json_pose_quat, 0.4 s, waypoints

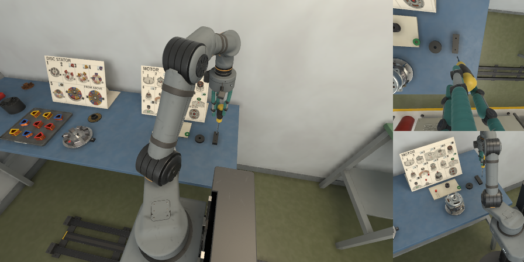R -37 -510 263, 0 0 -100, -69 -72 0, 37. Base. Camera -47 92 816, 12 -64 -76, -98 -18 0
{"arm": {"position": [-0.037, -0.510, 0.263], "rotation": [0.002, 0.928, -0.372, -0.002], "gripper": 0.037}, "base": [0.000, 0.000, 0.000]}

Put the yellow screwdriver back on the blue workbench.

{"arm": {"position": [-0.126, -0.524, 0.206], "rotation": [0.001, 0.999, -0.043, -0.006], "gripper": 0.015}}
